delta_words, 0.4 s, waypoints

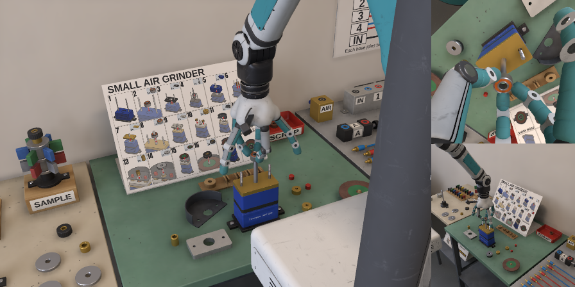R 61 578 883, 0 100 0, -36 0 93, 21, tips 0 -18 146, 89 -29 145, 11 15 146, -11 15 146, -90 -29 145. Base. Camera 775, -3 53 85, 100 5 0

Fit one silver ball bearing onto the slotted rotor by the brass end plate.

R down 6 tipaway 1 close 15t500510495i500500500m494492495r506492495l500500500 B500500500
